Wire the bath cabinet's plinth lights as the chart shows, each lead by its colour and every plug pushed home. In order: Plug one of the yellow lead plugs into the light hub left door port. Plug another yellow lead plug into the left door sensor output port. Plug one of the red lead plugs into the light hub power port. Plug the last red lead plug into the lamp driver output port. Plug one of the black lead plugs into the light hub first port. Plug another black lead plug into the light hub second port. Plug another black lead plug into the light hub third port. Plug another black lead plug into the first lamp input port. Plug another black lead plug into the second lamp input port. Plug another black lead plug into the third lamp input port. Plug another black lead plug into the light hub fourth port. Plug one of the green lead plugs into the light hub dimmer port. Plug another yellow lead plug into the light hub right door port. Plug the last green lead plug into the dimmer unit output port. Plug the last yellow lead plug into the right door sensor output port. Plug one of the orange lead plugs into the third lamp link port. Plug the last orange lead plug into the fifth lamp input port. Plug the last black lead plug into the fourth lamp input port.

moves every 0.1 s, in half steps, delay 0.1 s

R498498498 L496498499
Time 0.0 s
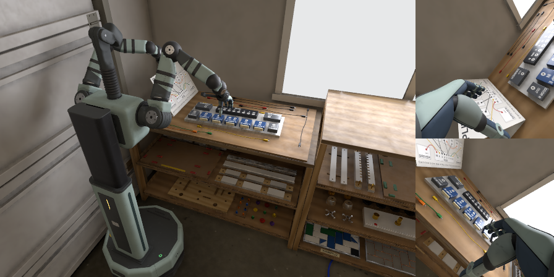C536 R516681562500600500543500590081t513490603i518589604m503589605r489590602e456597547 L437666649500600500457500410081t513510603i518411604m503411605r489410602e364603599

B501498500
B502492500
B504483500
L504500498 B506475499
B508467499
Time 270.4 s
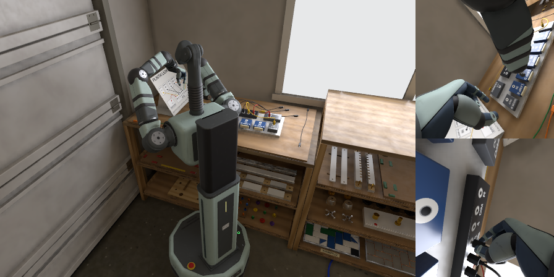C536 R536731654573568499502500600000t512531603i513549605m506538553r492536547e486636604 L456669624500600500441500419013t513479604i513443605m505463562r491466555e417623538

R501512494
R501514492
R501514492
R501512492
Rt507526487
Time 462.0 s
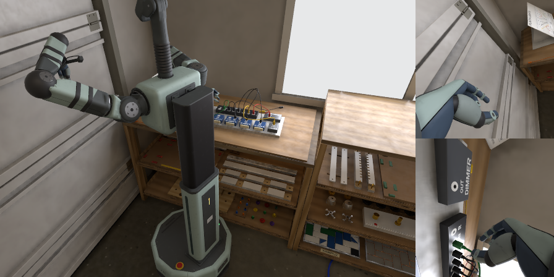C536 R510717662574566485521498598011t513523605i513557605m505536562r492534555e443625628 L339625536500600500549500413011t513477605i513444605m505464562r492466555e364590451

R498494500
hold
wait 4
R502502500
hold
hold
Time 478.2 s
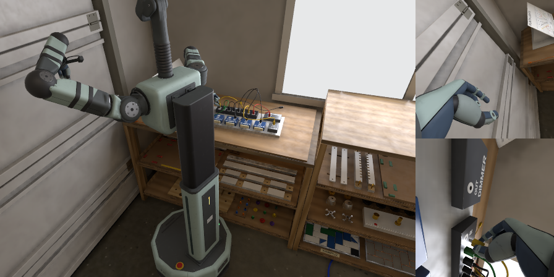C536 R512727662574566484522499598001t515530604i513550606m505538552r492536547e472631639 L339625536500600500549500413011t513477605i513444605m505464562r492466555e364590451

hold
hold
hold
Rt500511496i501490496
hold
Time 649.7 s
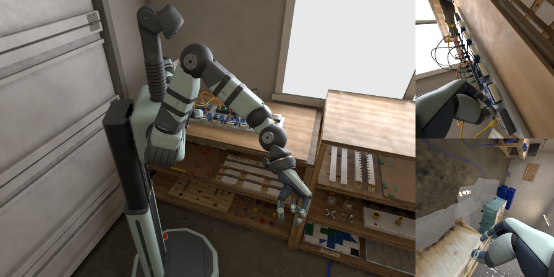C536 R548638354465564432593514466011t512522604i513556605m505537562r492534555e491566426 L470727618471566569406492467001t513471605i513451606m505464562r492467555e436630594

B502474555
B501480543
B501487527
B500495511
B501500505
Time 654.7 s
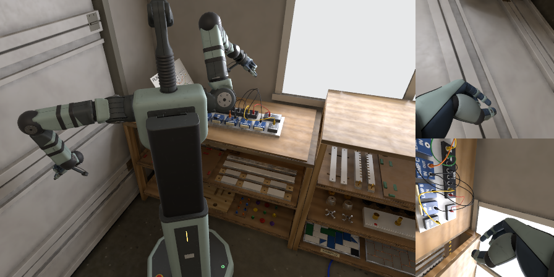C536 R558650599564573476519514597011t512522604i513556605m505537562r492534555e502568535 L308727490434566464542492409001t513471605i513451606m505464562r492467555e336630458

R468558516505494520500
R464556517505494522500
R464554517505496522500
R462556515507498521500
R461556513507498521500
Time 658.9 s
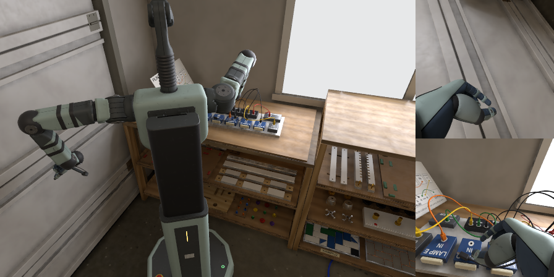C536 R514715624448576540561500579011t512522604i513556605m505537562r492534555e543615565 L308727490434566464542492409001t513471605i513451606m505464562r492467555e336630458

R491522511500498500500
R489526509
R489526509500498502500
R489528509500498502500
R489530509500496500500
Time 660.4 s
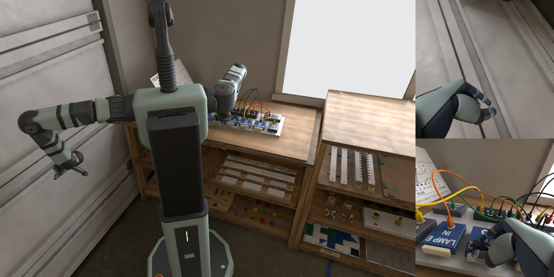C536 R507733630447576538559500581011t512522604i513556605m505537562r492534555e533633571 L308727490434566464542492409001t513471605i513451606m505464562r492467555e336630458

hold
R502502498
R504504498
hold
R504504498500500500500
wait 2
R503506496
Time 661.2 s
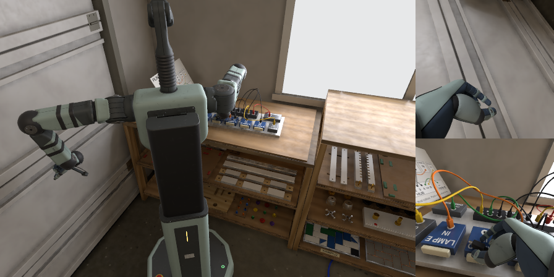C536 R507734630447575539559500581011t512522604i513555605m505537562r492534555e533634571 L308727490434566464542492409001t513471605i513451606m505464562r492467555e336630458

hold
Ri499501500
hold
Ri498502500
Ri498502501
Rt500501500i499501501
Rt500505500i500497500
R504508498i500495500
Rt500504500i500494500
Rt500504500i500495500
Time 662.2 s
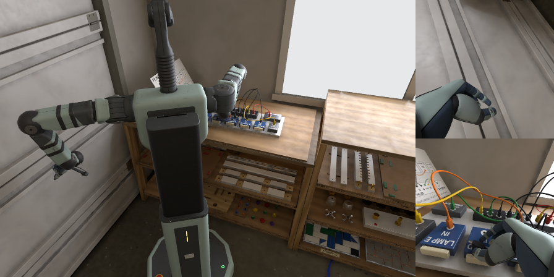C536 R507734631447575540559499581006t512526604i513553606m505537562r492534555e533634571 L308727490434566464542492409001t513471605i513451606m505464562r492467555e336630458

Rt500504500i500494500
Rt500499500i500492499
Ri501492499
Rt500502500i501492499
Rt501511497i502490496m500500499r500500499
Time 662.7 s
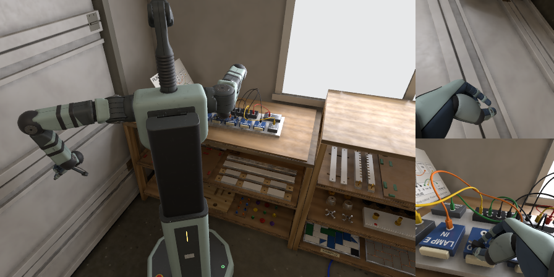C536 R507733631447575540559499581004t512526605i513549606m505537562r492534555e533634571 L308727490434566464542492409001t513471605i513451606m505464562r492467555e336630458

Rt502519494i502484493m500500497r500500497
Rt502523491i503479490
Rt503522491i504480491m500500497
Rm500500497r500500498
Rr500500498
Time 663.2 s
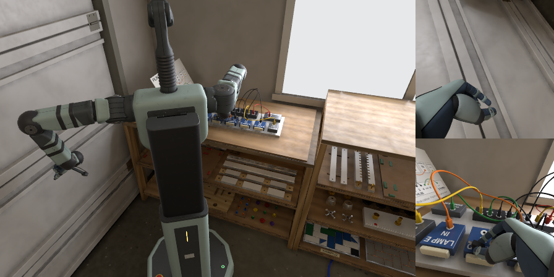C536 R507734630447575540559499581001t512528604i513547606m505537558r492534552e533634571 L308727490434566464542492409001t513471605i513451606m505464562r492467555e336630458

Rm500500497r500500498
hold
R501506494m500500498r500500498
R499498492t504521492m500500498
R499490490
R499480492500498498500m500500498r500501498
R499472494501496494500t503515495i503485494m500501498
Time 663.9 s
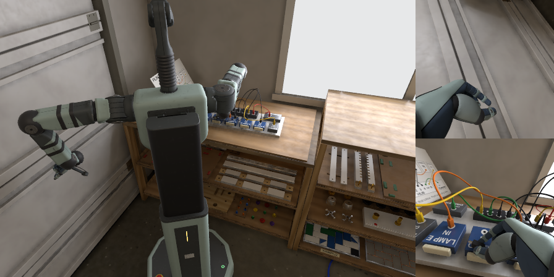C536 R507732629447576539559500581001t512529604i513548606m505537554r492534549e534633571 L308727491434566464542492409001t513471605i513451606m505464562r492467555e336630458

R497472492502492486500t502510497i502490497
R497476492501486478500r500501499
R497482492501482474500
R499484492503482473500r500501500
R497486492503484473500
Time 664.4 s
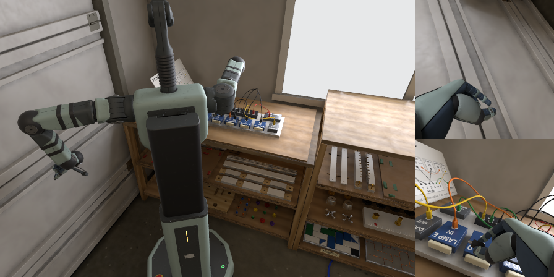C536 R506727628457584534548490587002t513529604i514548606m505538553r492536547e531625571 L308727490434566464542492409001t513471605i513451606m505464562r492467555e336630458

R497486492503484473500
R499488492503484473500
R499488494503482473500
R499492494501482474500
R499494496501484474500
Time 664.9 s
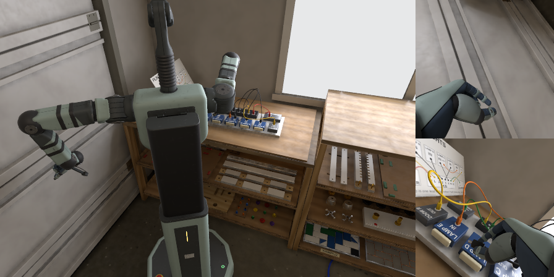C536 R506724626474592530530478593002t513529604i514548606m505538553r492536547e524619572 L308727490434566464542492409001t513471605i513451606m505464562r492467555e336630458

R500496498503484473500
R500496498503482475500
R500498498503484475500
R502498498503484473500
R501500496503484473500
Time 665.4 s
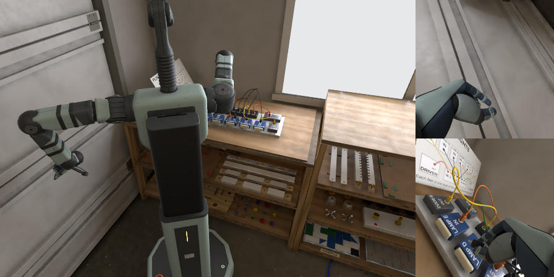C536 R505723626492595530509471595002t513529604i514548606m505538553r492536547e517617573 L308727490434566464542492409001t513471605i513451606m505464562r492467555e336630458

R499500496503484473500
R499500496501482474500
R500498498501482474500
R500498500503484473500
R502500498503484473500
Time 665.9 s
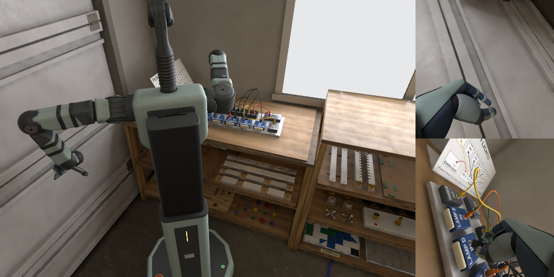C536 R506723625511595531487471595002t513529604i514548606m505538553r492536547e508616573 L308727490434566464542492409001t513471605i513451606m505464562r492467555e336630458

R502502498503482475500
R500502498503482475500
R500500498503484473500
R501500496503484473500
R501500496503484473500
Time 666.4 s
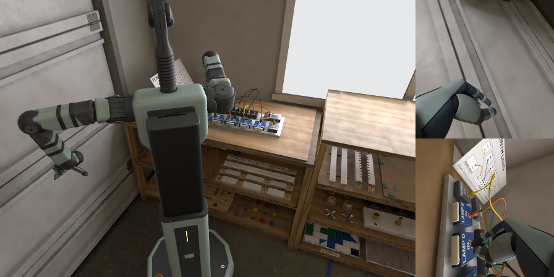C536 R506723625528589536465474590002t513529604i514548606m505538553r492536547e500617572 L308727490434566464542492409001t513471605i513451606m505464562r492467555e336630458

R500500498503484473500
R500500498503484473500
R502502498503482473500
R502502498503482473500
R500502500503484475500
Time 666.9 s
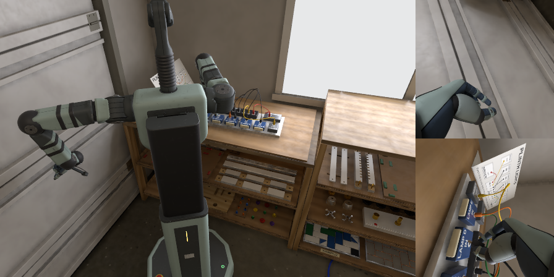C536 R506724625543579543446484583002t513529604i514548606m505538553r492536547e492619571 L308727490434566464542492409001t513471605i513451606m505464562r492467555e336630458

R502508512503484473500
R503518526501484474500
R507520537501486480500
R513516543502490484500
R517508542501494492500
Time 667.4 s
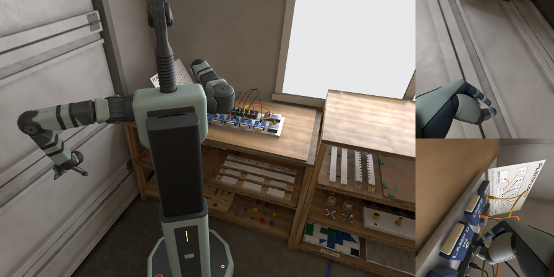C536 R507727632552568551433496574002t513529604i514548606m505538553r492536547e487626570 L308727490434566464542492409001t513471605i513451606m505464562r492467555e336630458

R517504538
R513506523
R507510509500500500500
hold
hold
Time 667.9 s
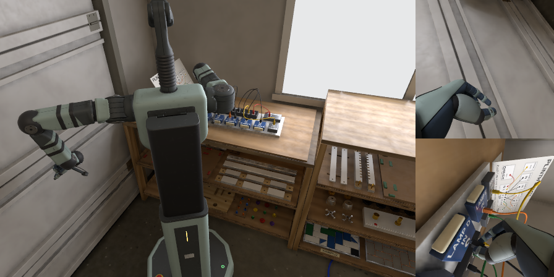C536 R510729639553567552431498573002t513529604i514548606m505538553r492536547e489631571 L308727490434566464542492409001t513471605i513451606m505464562r492467555e336630458

hold
hold
hold
hold
hold
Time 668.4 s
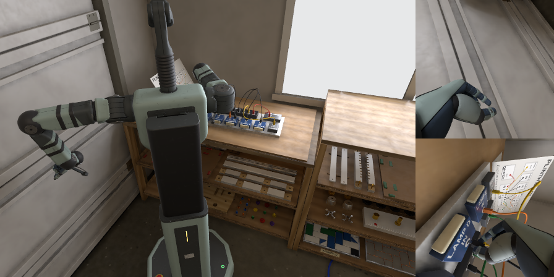C536 R510729639553567552431498573002t513529604i514548606m505538553r492536547e489632571 L308727490434566464542492409001t513471605i513451606m505464562r492467555e336630458

hold
hold
hold
hold
hold
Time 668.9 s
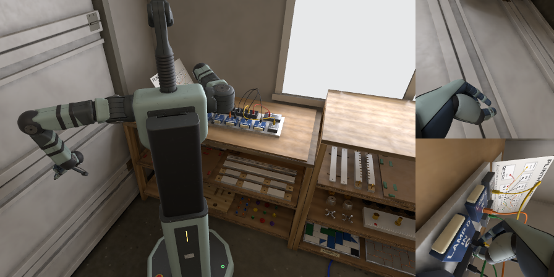C536 R510729639553567552431498573002t513529604i514548606m505538553r492536547e489632571 L308727490434566464542492409001t513471605i513451606m505464562r492467555e336630458

hold
hold
hold
hold
hold
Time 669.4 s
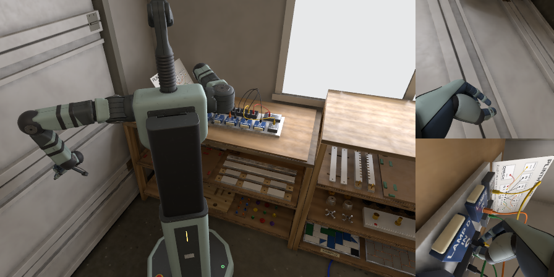C536 R510729639553567552431498573002t513529604i514548606m505538553r492536547e489632571 L308727490434566464542492409001t513471605i513451606m505464562r492467555e336630458

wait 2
R504498499
R506498499
R506496499
R506498499t503510497
R504498499
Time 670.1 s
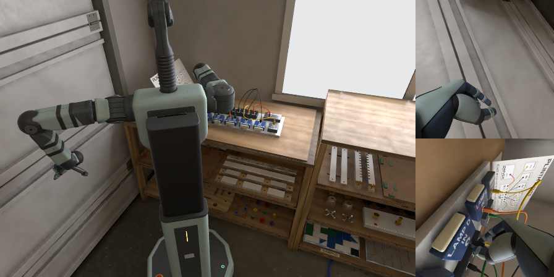C536 R510729639553567552431498573002t513529604i514548606m505538553r492536547e489631571 L308727490434566464542492409001t513471605i513451606m505464562r492467555e336630458

hold
hold
hold
hold
hold
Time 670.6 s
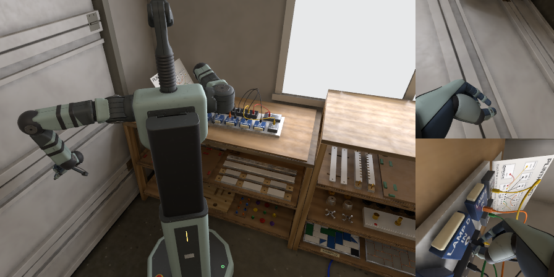C536 R511729639553567552431498573002t515528604i514548606m505538553r492536547e489631571 L308727490434566464542492409001t513471605i513451606m505464562r492467555e336630458

hold
Rt500510497
hold
hold
hold
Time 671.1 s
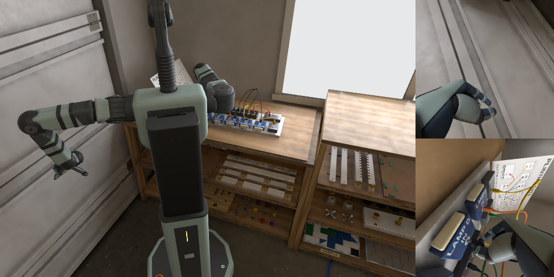C536 R511729639553567552431498573002t514529604i514548606m505538553r492536547e489631571 L308727490434566464542492409001t513471605i513451606m505464562r492467555e336630458

R501500496
R503500494
R503500494
hold
hold
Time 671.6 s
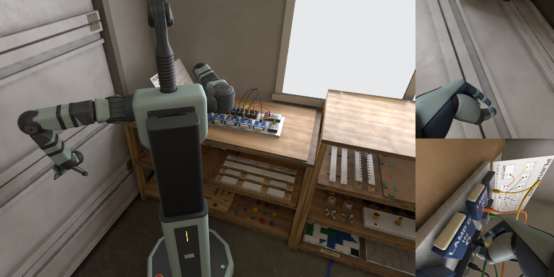C536 R511729639553567552431498573002t514529604i514548606m505538553r492536547e489631571 L308727490434566464542492409001t513471605i513451606m505464562r492467555e336630458

R504500498
hold
R504502498
R502502500
hold
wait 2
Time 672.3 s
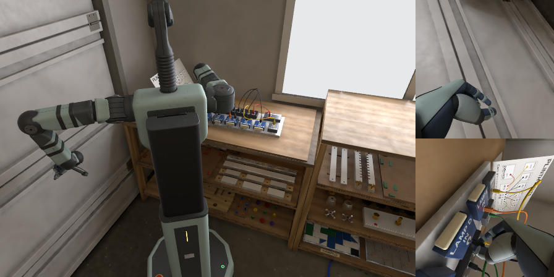C536 R511729639553567552431498573002t514529604i514548606m505538553r492536547e489632571 L308727490434566464542492409001t513471605i513451606m505464562r492467555e336630458

hold
hold
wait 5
R500500500
hold
R500500500
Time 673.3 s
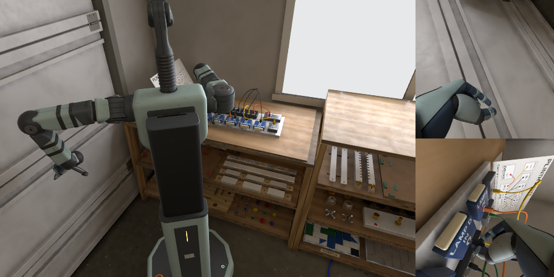C536 R511729639553567552431498573002t513529604i514548606m505538553r492536547e489632571 L308727490434566464542492409001t513471605i513451606m505464562r492467555e336630458

hold
hold
R502500500
hold
Rt500510497i501489496
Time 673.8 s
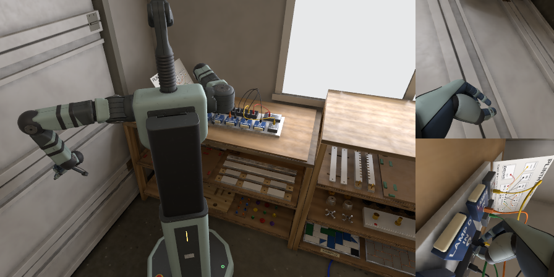C536 R510729639553567552431498573002t513529604i514548606m505538553r492536547e489632571 L308727490434566464542492409001t513471605i513451606m505464562r492467555e336630458

hold
hold
hold
hold
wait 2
R501498496
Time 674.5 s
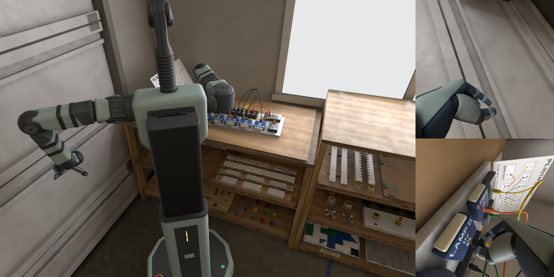C536 R511729639553567552431498573002t513529604i513548606m505538553r492536547e489632571 L308727490434566464542492409001t513471605i513451606m505464562r492467555e336630458

R501498494
R501500496
R503502496
hold
R504502498
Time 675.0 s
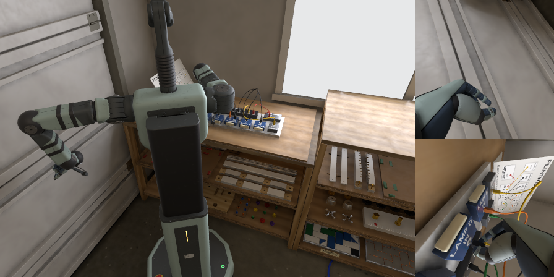C536 R510730638553567552431498573002t513529604i513548606m505538553r492536547e489632571 L308727490434566464542492409001t513471605i513451606m505464562r492467555e336630458

hold
hold
Rt500511497i502488496
Rt501514495i503485494
Rt501516494i503483493
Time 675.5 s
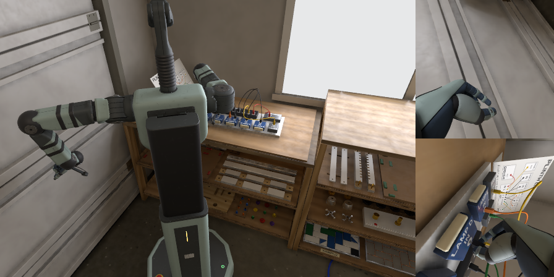C536 R511730638553567552431498573002t513529604i513548606m505538553r492536547e489632571 L308727490434566464542492409001t513471605i513451606m505464562r492467555e336630458

R504502499t501518494i503481492
R504502501t502519493i504479491
R504502499t501517494i503481492
R504504498t502518493i502479491
Rt502520492i504478490
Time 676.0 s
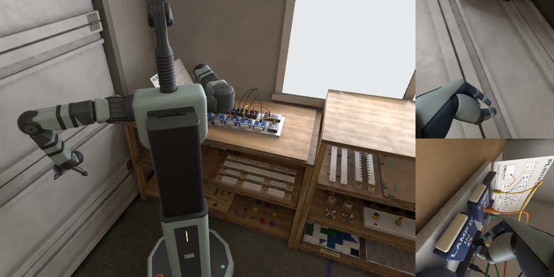C536 R511730639553567552431498573001t512530604i513548606m505538553r492536547e489633571 L308727490434566464542492409001t513471605i513451606m505464562r492467555e336630458

R504504499
hold
Rt503519492
hold
hold
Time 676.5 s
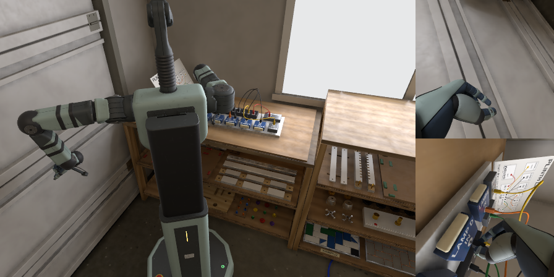C536 R511730639553567552431498573001t512530604i514549606m505538553r492536547e490633572 L308727490434566464542492409001t513471605i513451606m505464562r492467555e336630458

hold
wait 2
Rt505527487i506471484
Rt505528486i506469482
hold
R504504498t505529485
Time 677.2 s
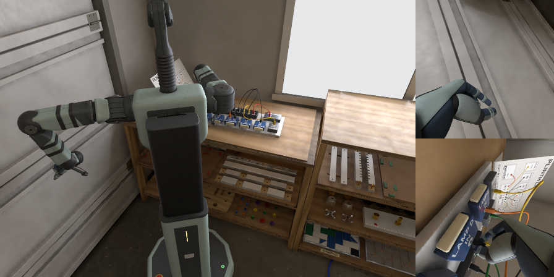C536 R511730639553567552431498573000t512530604i513548606m505538553r492536547e490633572 L308727490434566464542492409001t513471605i513451606m505464562r492467555e336630458

hold
R504506498
R503508496
R501510496
hold
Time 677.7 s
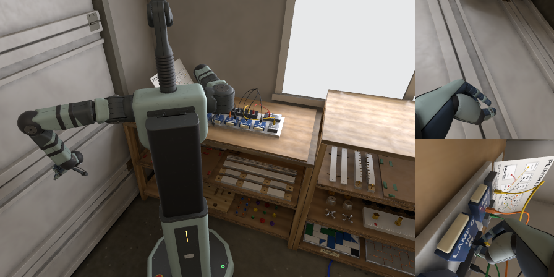C536 R511731639553566553431497573000t512530604i513548606m505538553r492536547e490633572 L308727490434566464542492409001t513471605i513451606m505464562r492467555e336630458

hold
hold
R503508496
hold
hold
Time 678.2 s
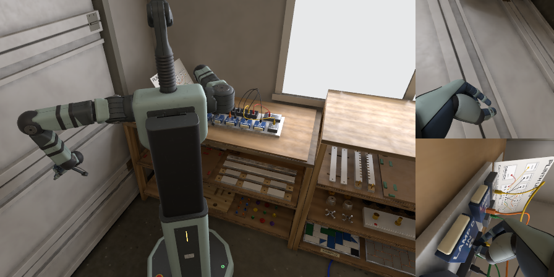C536 R510731639553566553431497573000t511531604i513548606m505538553r492536547e490634572 L308727490434566464542492409001t513471605i513451606m505464562r492467555e336630458

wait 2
Rt507530484i507467480
Rt508531483i508466479
R508508497
R510510497
R509512495
R509514495
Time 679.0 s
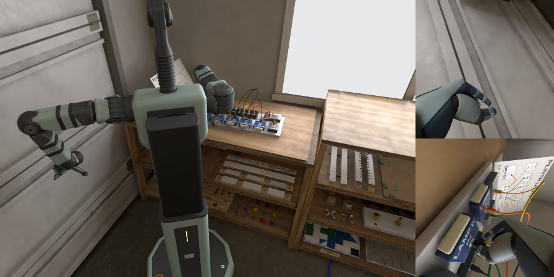C536 R510731639553566553431497573000t511531604i513548606m505538553r492536547e490634572 L308727490434566464542492409001t513471605i513451606m505464562r492467555e336630458

R509516495
R507516493
hold
hold
hold
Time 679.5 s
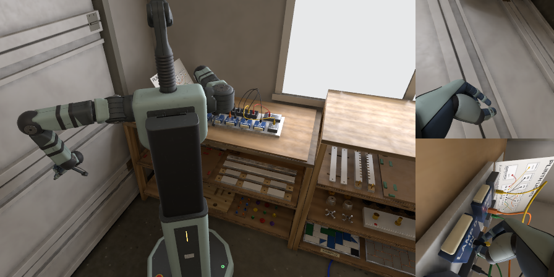C536 R511732639553566553431497572000t512531604i513549606m505538553r492536547e490635572 L308727490434566464542492409001t513471605i513451606m505464562r492467555e336630458

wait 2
R507512493
R509514495
R509516493
R509518491
hold
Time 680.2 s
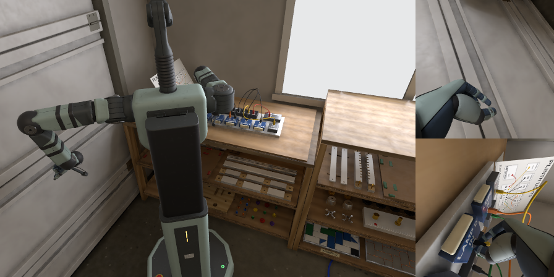C536 R511732639553566553431497572000t511531604i513549606m505538553r492536547e490635572 L308727490434566464542492409001t513471605i513451606m505464562r492467555e336630458

hold
R507510493
R507506495
R506500497
R506496497
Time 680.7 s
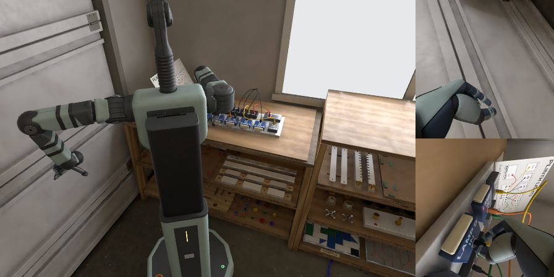C536 R511732639553566553431497573000t512531604i513549606m505538553r492536547e490635572 L308727490434566464542492409001t513471605i513451606m505464562r492467555e336630458

hold
hold
Rt506524489i506473486
Rt502509497i502490497
Rt499500500i500501500
Rt500499500
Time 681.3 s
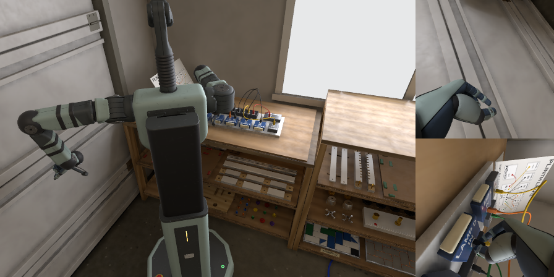C536 R511732639553567552431498573000t513531604i513549606m505538553r492536547e490634572 L308727490434566464542492409001t513471605i513451606m505464562r492467555e336630458

Rt500499500
Rt500499500i500499500
Rt500497500i500501499
Rt500493500i499505498m500499502r500499502
Ri499506498m500500504r500498505
